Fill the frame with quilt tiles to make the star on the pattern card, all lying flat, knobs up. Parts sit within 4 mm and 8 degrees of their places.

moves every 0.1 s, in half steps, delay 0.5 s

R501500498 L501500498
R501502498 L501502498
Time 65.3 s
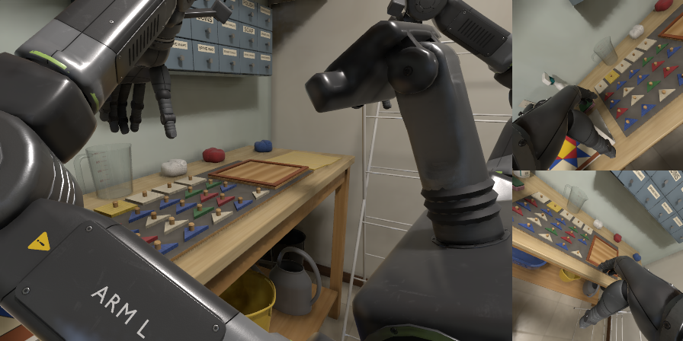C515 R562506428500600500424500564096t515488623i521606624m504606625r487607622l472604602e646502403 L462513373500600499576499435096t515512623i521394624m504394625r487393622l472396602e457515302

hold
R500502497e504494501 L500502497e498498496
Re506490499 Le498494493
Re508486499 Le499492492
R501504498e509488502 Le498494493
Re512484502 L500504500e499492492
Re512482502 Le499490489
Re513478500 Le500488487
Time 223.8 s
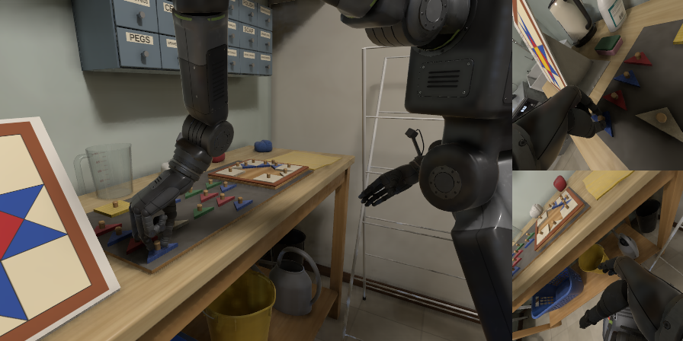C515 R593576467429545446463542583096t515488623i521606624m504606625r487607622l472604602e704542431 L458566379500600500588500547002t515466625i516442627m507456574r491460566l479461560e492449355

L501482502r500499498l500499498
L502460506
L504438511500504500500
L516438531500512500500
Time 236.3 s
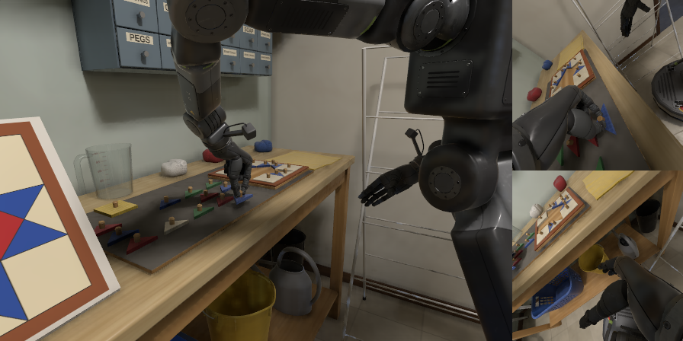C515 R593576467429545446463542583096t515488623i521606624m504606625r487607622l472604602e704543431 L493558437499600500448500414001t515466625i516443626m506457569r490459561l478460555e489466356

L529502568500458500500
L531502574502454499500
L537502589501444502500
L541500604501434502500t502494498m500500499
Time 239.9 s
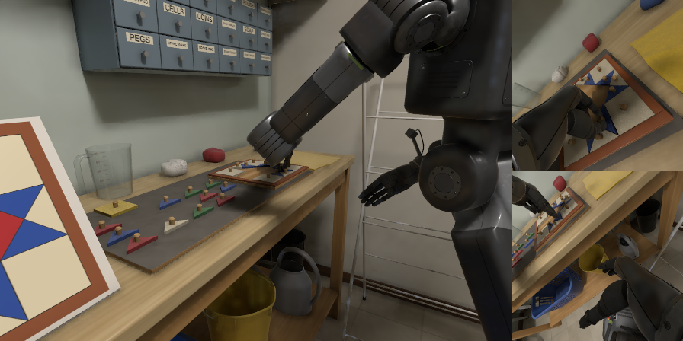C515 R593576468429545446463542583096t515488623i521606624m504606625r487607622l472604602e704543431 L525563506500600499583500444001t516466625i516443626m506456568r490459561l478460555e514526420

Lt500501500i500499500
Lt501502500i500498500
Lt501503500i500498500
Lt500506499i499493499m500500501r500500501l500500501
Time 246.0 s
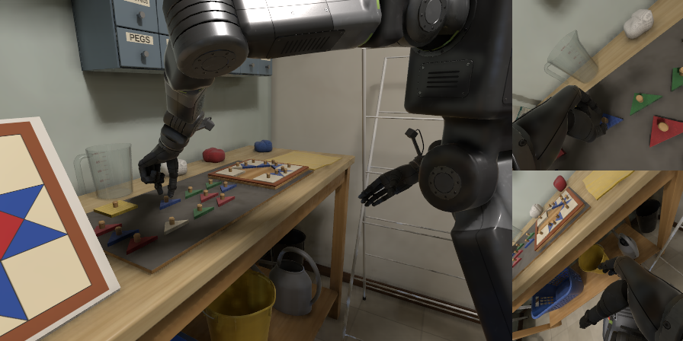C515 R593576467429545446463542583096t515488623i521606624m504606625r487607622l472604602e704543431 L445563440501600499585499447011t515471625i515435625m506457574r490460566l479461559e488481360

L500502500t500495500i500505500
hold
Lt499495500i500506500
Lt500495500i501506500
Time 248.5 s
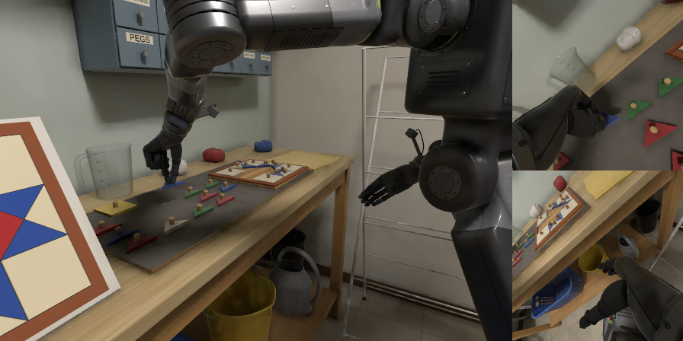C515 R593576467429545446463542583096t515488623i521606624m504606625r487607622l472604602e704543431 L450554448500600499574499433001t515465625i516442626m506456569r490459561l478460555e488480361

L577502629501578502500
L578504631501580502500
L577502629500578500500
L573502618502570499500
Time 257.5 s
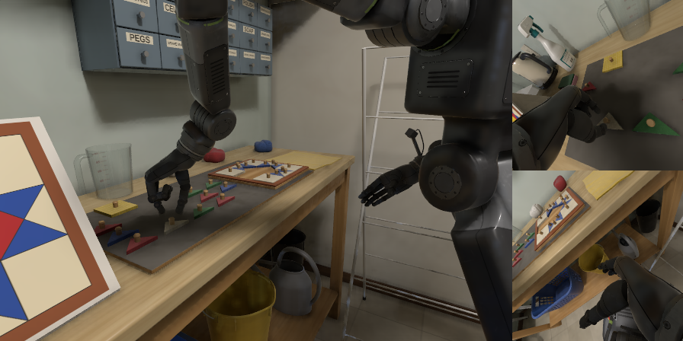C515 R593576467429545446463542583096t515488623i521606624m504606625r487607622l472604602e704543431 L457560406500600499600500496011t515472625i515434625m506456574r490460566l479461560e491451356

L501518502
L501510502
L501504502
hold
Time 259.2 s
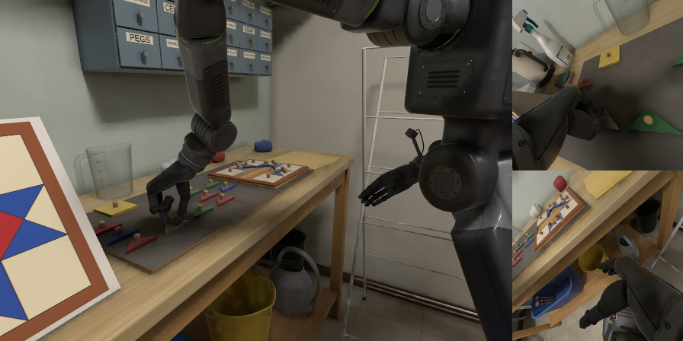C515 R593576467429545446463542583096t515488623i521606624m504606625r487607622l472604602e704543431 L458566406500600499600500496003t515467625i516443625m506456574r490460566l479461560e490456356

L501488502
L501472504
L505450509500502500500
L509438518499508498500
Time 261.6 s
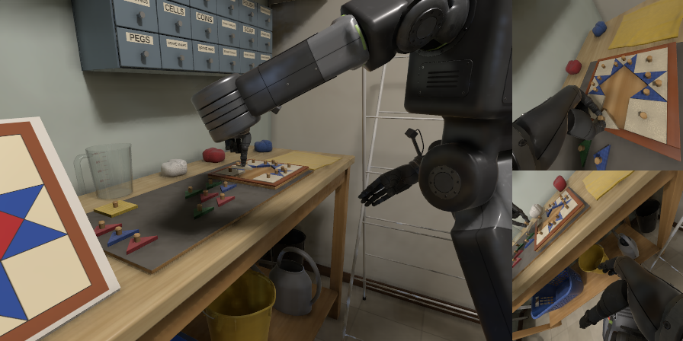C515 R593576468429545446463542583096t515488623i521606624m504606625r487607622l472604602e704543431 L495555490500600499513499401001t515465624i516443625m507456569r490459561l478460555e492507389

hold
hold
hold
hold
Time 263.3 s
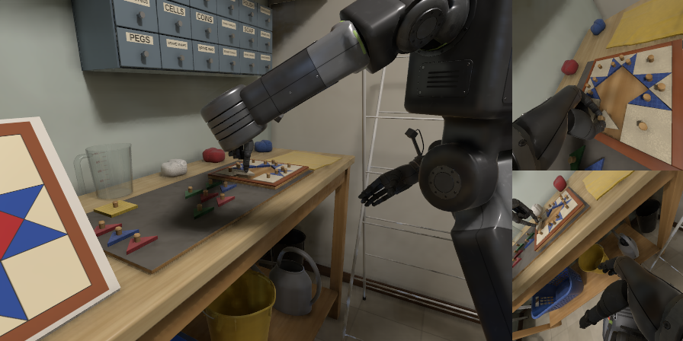C515 R593576468429545446463542583096t515488623i521606624m504606625r487607622l472604602e704543431 L495561493500600499518500402001t515465624i516443625m507456569r490459561l478460555e494511391

L496504489500522500500
L496502489500522500500
L497502492500518500500
L498504494500512500500t500497499i500503499
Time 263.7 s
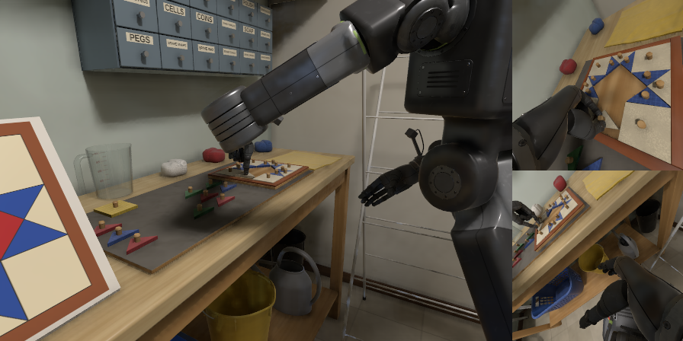C515 R593576468429545446463542583096t515488623i521606624m504606625r487607622l472604602e704543431 L495563492500600499515499401001t515465624i516443625m507456569r490459561l478460555e494511390

Lt500499500i500501500
Lt500501500i500499500
Li500499500
Lt500502500i500498500
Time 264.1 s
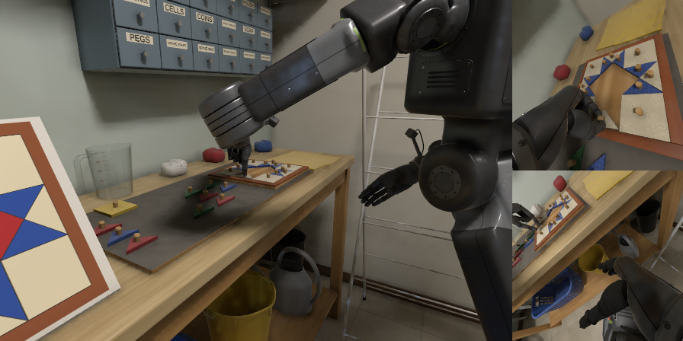C515 R593576467429545446463542583096t515488623i521606624m504606625r487607622l472604602e704543431 L494563490499600500500500400001t515465624i516443625m507456569r490459561l478460555e493509389

Lt500503500i500498500
Lt500505500i499495500
hold
Lt500502500
Li500498500m500500501r500500501l500500501
Lm500500502r500500502l500500502
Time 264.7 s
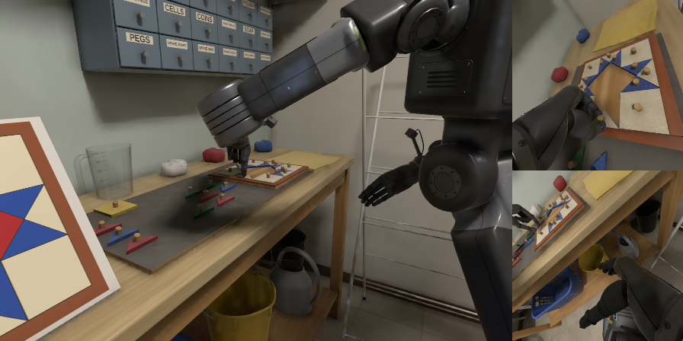C515 R593576468429545446463542583096t515488623i521606624m504606625r487607622l472604602e704543431 L494563489500600500498500400004t515467624i516441625m507456569r490459561l478460555e493509388

Ll501501503
Lm500500502r500500502l501501503
L501498502m500500502r500500502
Lm500500502r500500502
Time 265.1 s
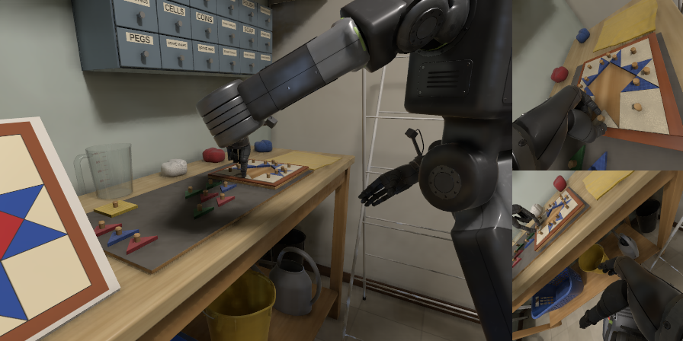C515 R593576468429545446463542583096t515488623i521606624m504606625r487607622l472604602e704543431 L494564489500600500498500400010t515471624i515436625m507456570r490459562l478460556e493509388

L503496501m499500502l500500501
L502496499
L500496500m500500502r500500501
hold
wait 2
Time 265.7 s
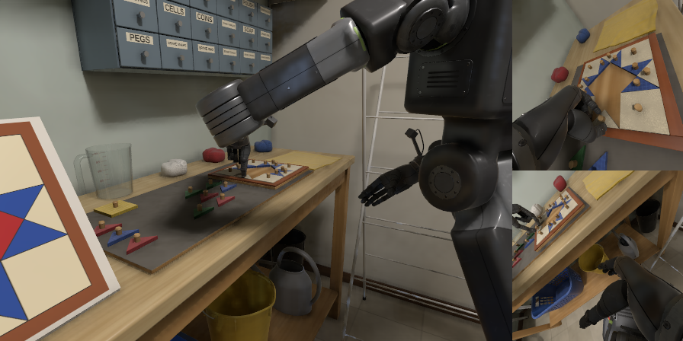C515 R593576468429545446463542583096t515488623i521606624m504606625r487607622l472604602e704543431 L494563489500600500498500400010t515471624i515435625m507456572r490459565l479461559e493509388

L501494502
L502482499
L498468494500502500500
L491460486500506500500
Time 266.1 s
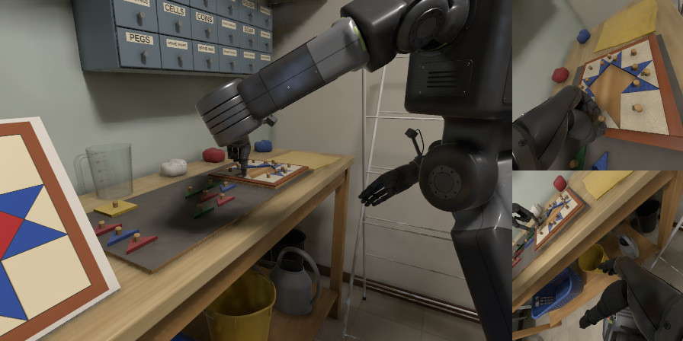C515 R593576468429545446463542583096t515488623i521606624m504606625r487607622l472604602e704543431 L494562489500600500498500400010t515471624i516435625m506456574r490459566l478461560e493508388

L472470465500516500500
L456488439500526500500
L445500425500532500500
L447504426500530500500
L460516444500522500500
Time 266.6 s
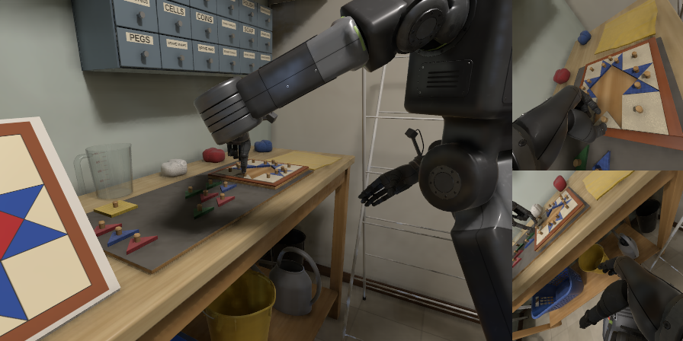C515 R593576468429545446463542583096t515488623i521606624m504606625r487607622l472604602e704543431 L494558489500600500497500400010t515471624i516435625m507456574r490459566l478461560e491506387

L477526468500514500500
L491526488
L497520497
hold
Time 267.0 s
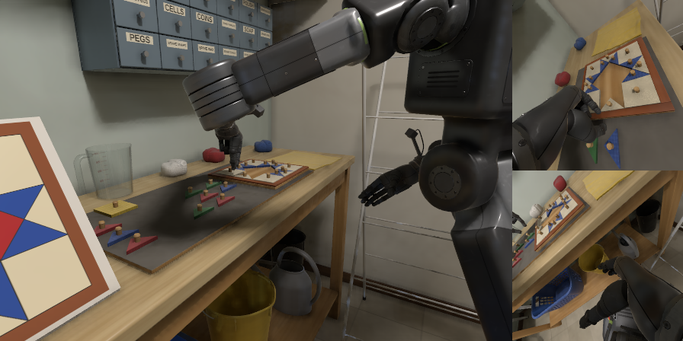C515 R593576467429545446463542583096t515488623i521606624m504606625r487607622l472604602e704543431 L484555476499600500479500402010t515471624i516435625m507456574r490459566l478461560e489498377

L503504501
hold
hold
hold
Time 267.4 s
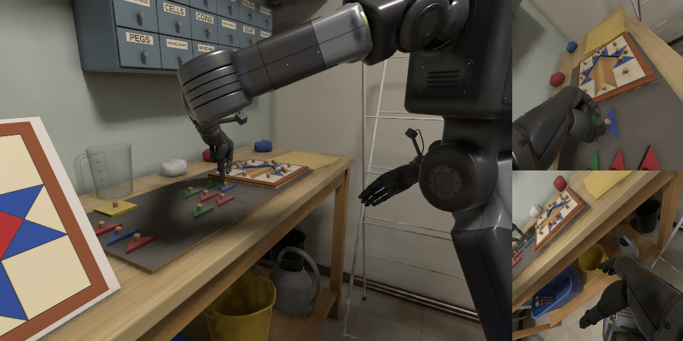C515 R593576467429545446463542583096t515488623i521606624m504606625r487607622l472604602e704543431 L480559470499600500471500404010t515471624i516435625m507456574r490459566l478461560e489498374

L501512502
L501524502
L503528501
L502526499
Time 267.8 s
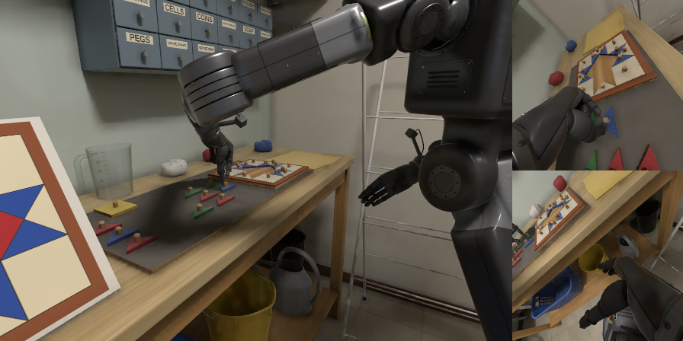C515 R593576467429545446463542583096t515488623i521606624m504606625r487607622l472604602e704543431 L480560470499600500471500404010t515471624i516435625m507456574r490459566l478461560e489498375

L500520500
L500514500
hold
hold
Lt501497500i500502500
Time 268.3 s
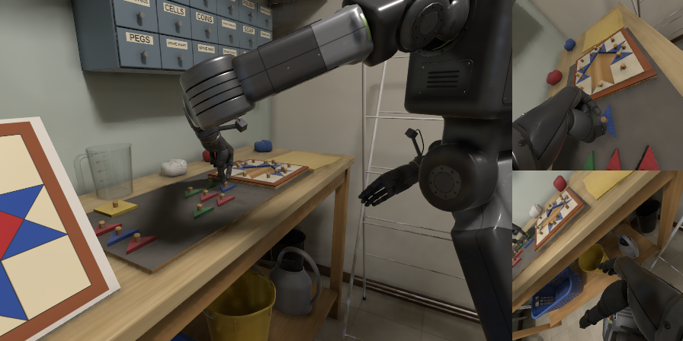C515 R593576467429545446463542583096t515488623i521606624m504606625r487607622l472604602e704543431 L480564470499600500471500404010t515471624i516435625m507456574r490459566l478461560e490500375

Lt501495500i500504500
Lt500495500i500504500
Lt500496500i500504500
Lt500496500i500504500
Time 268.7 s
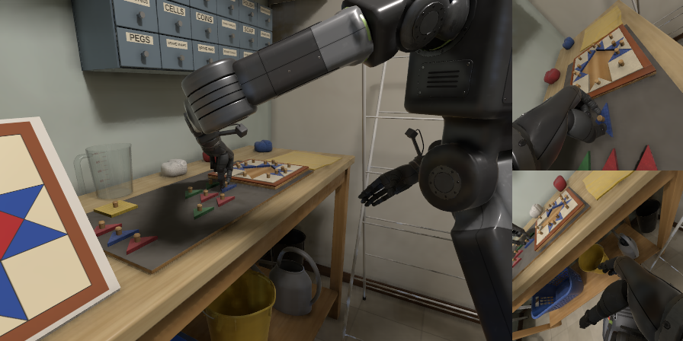C515 R593576467429545446463542583096t515488623i521606624m504606625r487607622l472604602e704543431 L480566470499600500471500404010t515471624i516435625m507456574r490459566l478461560e490501375

Lt500496500i500504500
Lt500499500i500501500
Lt500496498i501504498m500500498r500500498l501500499
Lm500500497r500500497l501500497
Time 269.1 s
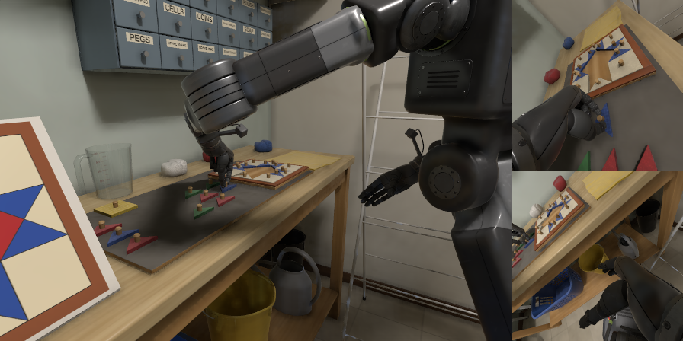C515 R593576467429545446463542583096t515488623i521606624m504606625r487607622l472604602e704543431 L480566470499600500471500404003t515466624i516439625m506456574r490459566l478461560e490501375

Lt500494499i501506499m500500497
Lm500500497r500500497l500500498
Lm500500497l500499498
L501494502r500499498
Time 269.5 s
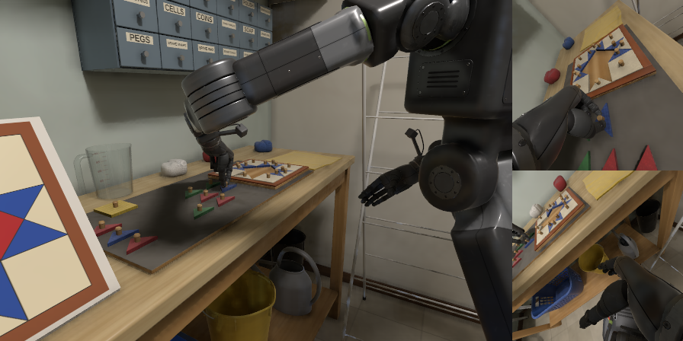C515 R593576467429545446463542583096t515488623i521606624m504606625r487607622l472604602e704543431 L480566470499600500471500404001t515465625i516441626m506456574r490459566l479461559e490501375

L501480502
L501460504
L507442506
L518444519e490478508
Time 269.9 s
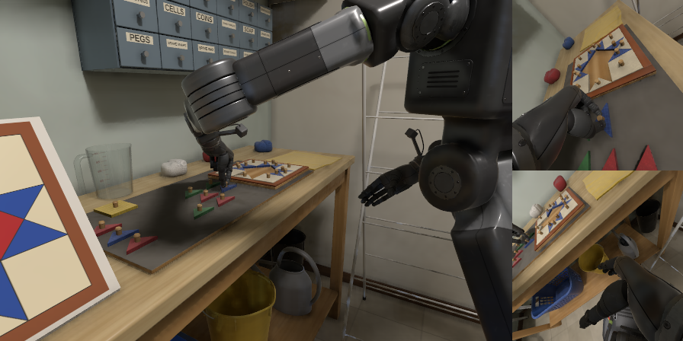C515 R593576467429545446463542583096t515488623i521606624m504606625r487607622l472604602e704543431 L480566470499600500471500404001t515464625i516442626m507456570r490459562l479461556e490501375

L535468538
L555492557
L572502574
L576500579500502500500
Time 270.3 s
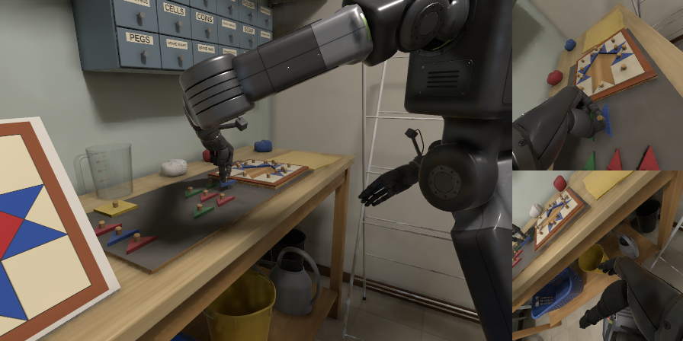C515 R593576467429545446463542583096t515488623i521606624m504606625r487607622l472604602e704543431 L480558471499600500471500404000t515464625i516442626m507456569r490459561l479460555e489498375

L571500570
L553510551
L532524529t502495498m500500499
L515532512
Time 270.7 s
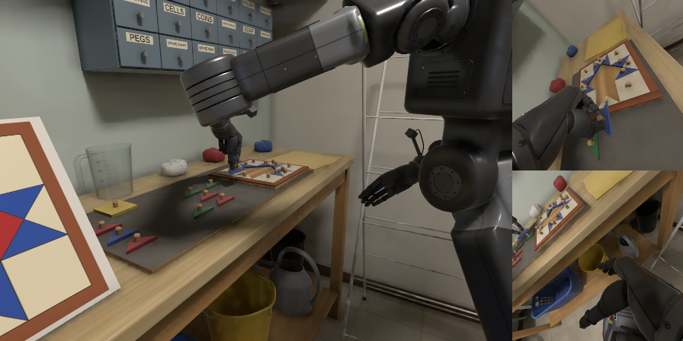C515 R593576467429545446463542583096t515488623i521606624m504606625r487607622l472604602e704543431 L490554481499600500471500404000t515464625i516442626m507456569r490459561l479460555e489501383

L506528504
L500520500
hold
hold
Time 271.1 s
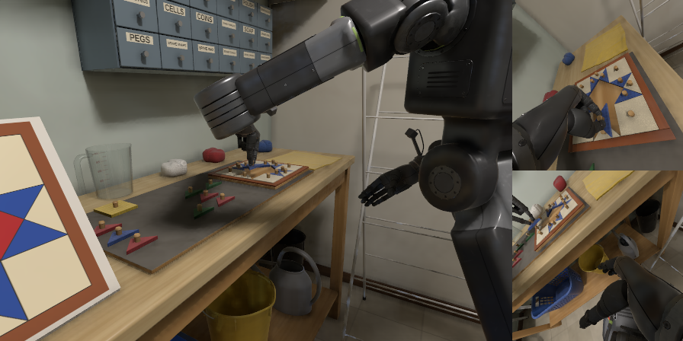C515 R593576468429545446463542583096t515488623i521606624m504606625r487607622l472604602e704543431 L501556492499600500470499405000t515464625i516442626m507456569r490459561l479460555e492507393

hold
L503502501500508500500
L503502501500516500500
L503502501500514500500
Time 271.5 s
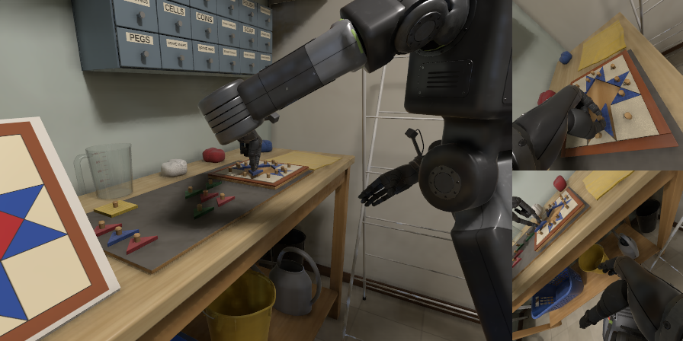C515 R593576468429545446463542583096t515488623i521606624m504606625r487607622l472604602e704543431 L502560492499600500470500405000t516464624i516442626m507456568r490459561l479460555e493509393

L502504499
L502510499
L502514499
L500514500
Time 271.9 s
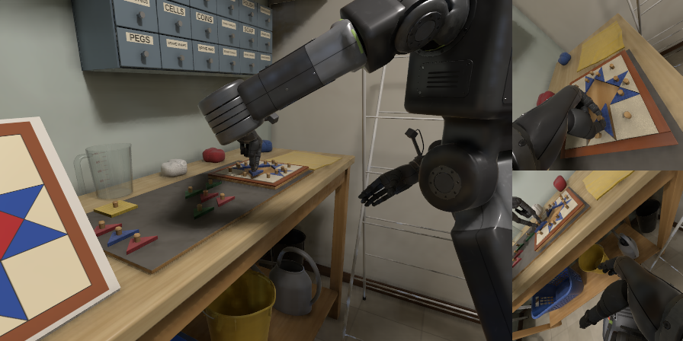C515 R593576468429545446463542583096t515488623i521606624m504606625r487607622l472604602e704543431 L502560493499600500465500406000t516464624i516442626m507456568r490459561l479460555e493509394

L499512498
L500508494
L501504491
L501502491
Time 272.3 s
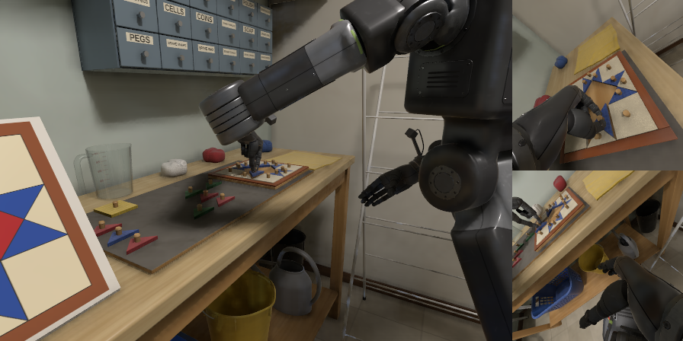C515 R593576468429545446463542583096t515488623i521606624m504606625r487607622l472604602e704543431 L502562492499600500463500407000t516464624i516442626m507456568r490459561l479460555e493509394

L502504493t500496499i501504499
Lt500499500i500501500
L501506497t500501500i500499500
Lt501502500
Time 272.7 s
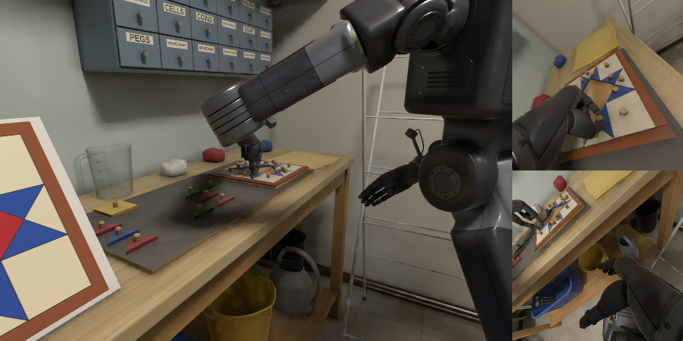C515 R593576468429545446463542583096t515488623i521606624m504606625r487607622l472604602e704543431 L502563491499600500463500407000t516464624i516442626m507456568r490459561l479460555e493509393

Li500498500
Lt500503500i499497500
Lt500506500i499493500m500500501r500500501l500500501
Lt499505500i499493499m500500502r500500502l500500502
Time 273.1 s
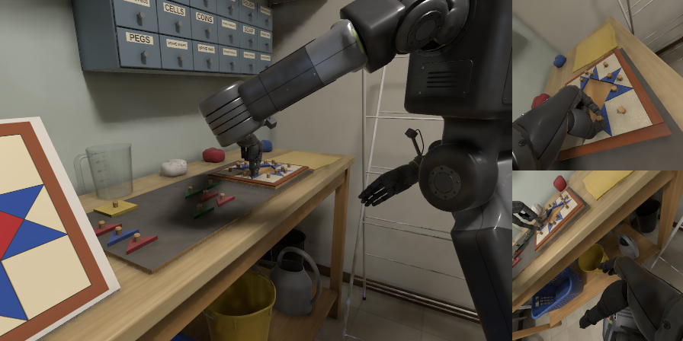C515 R593576468429545446463542583096t515488623i521606624m504606625r487607622l472604602e704543431 L502563491499600500463500407001t515465625i516441626m507456568r490459561l479460555e493509392

Li499493500r500501503
Li499495500m500500502r500501503l500500502
Lm500500502r500500502
Lt499501500m500500502r500500502l500500501
Lt499499500i500499500m499500503l501501502
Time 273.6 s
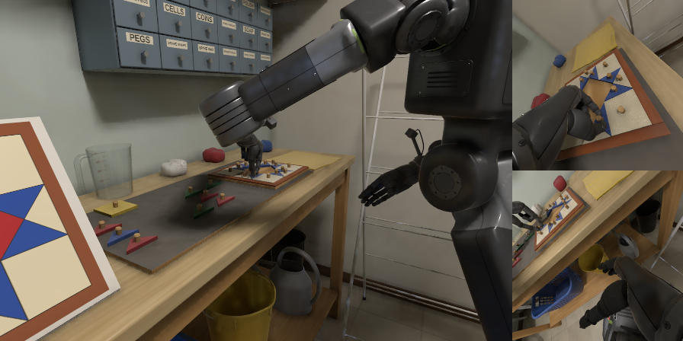C515 R593576467429545446463542583096t515488623i521606624m504606625r487607622l472604602e704543431 L502563490499600500463500407008t516470624i515438625m507456569r490459561l478460556e493509392

L501500502t500496499i501504499m499500501r500500499l501501500
L499500503m500500498r500500497l501500498
L499496503m500500497
L500496500m500500497r500500497l500500498
L500496500t499504501i499498501m500500503r500500503l500501503
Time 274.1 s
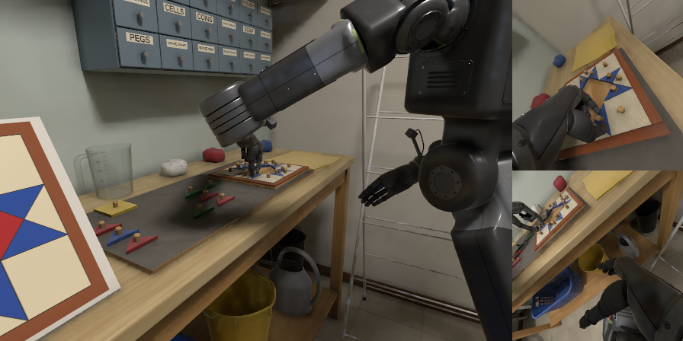C515 R593576467429545446463542583096t515488623i521606624m504606625r487607622l472604602e704543431 L502564490499600500463500407012t515471624i515432625m507456573r490460566l478460559e493509392

Lt500501501i500498501r500500503l500500503
Lt500499500i500501500m500500501r500500501l500500501
Lt500502500i500501500m500500501r500500501l500500501
Lm500500501
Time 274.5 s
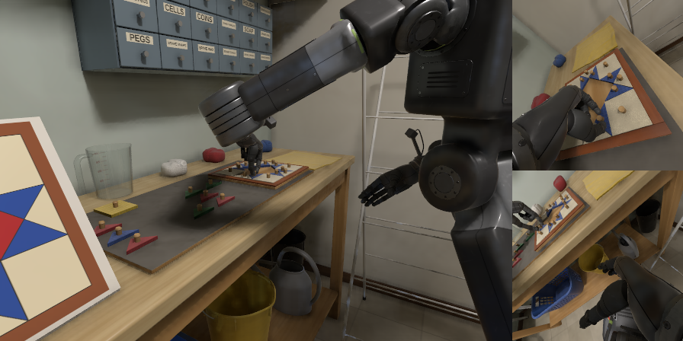C515 R593576468429545446463542583096t515488623i521606624m504606625r487607622l472604602e704543431 L502563491499600500463500407006t516467623i516436624m506456570r490460563l479460557e493509393

L503496501
L503488501
L499476498500498500500
L496464495500494500500
L484464478500480500500
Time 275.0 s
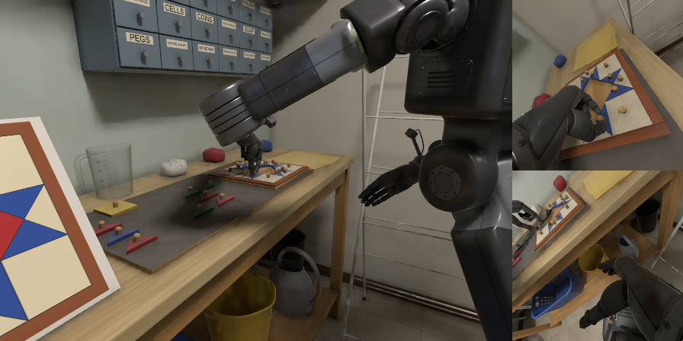C515 R593576468429545446463542583096t515488623i521606624m504606625r487607622l472604602e704543431 L502563490499600500463500407008t515469624i516435625m506457573r490460565l479461559e493509392

L465478451500462500500
L446494422498440501500
L432498403500424500500
L425498395500416500500
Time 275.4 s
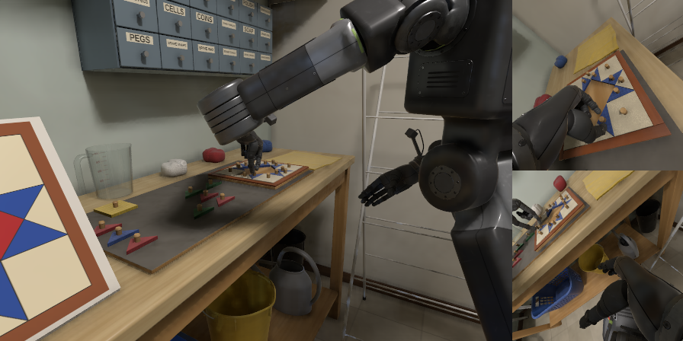C515 R593576468429545446463542583096t515488623i521606624m504606625r487607622l472604602e704543431 L502559490499600500464500407010t515471624i516435625m506456574r490460566l478461560e492507392

L425498393499414498500
L425500395499414498500
L425500395500412500500
L423500396500410500500
